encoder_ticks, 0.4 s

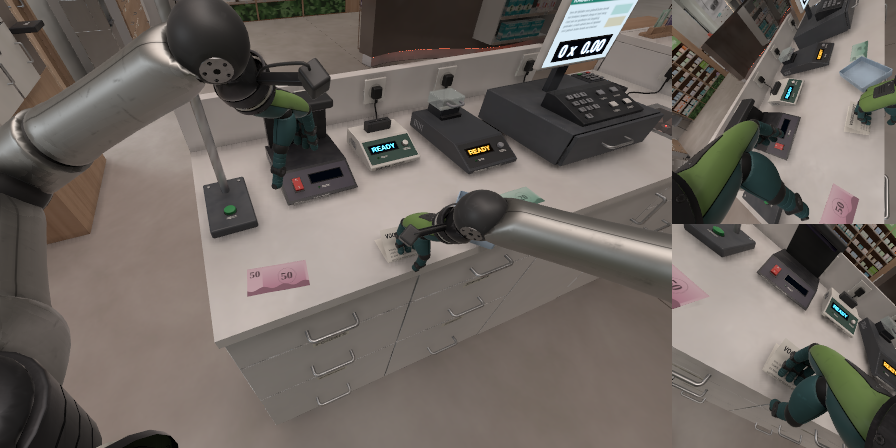R joints 88 21 -102 95 68 -48 40, 542 55 954, -6 -1 -100, 71 70 -5, 35, tips 15 22 124, 21 72 126, 3 72 126, -13 72 122, -28 74 109. L joints 79 64 -52 125 70 -97 55, 474 266 1173, 0 0 -100, -100 -3 0, 96, tips 15 12 123, 21 -106 124, 4 -106 125, -13 -107 122, -28 -104 102. Camera 123 34 1453, 63 29 -72, 41 -91 0
3052,2286,887,3124,2817,1500,2502,35,15,22,124,21,72,126,3,72,126,-13,72,122,-28,74,109,2950,2774,1458,3474,2845,947,2675,96,15,12,123,21,-106,124,4,-106,125,-13,-107,122,-28,-104,102

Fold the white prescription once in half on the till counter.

3029,2259,875,3135,2748,1493,2572,35,15,21,125,21,72,126,4,72,125,-13,72,122,-27,74,109,2949,2774,1458,3474,2845,948,2675,96,15,12,123,21,-106,124,4,-106,125,-13,-107,122,-28,-104,102
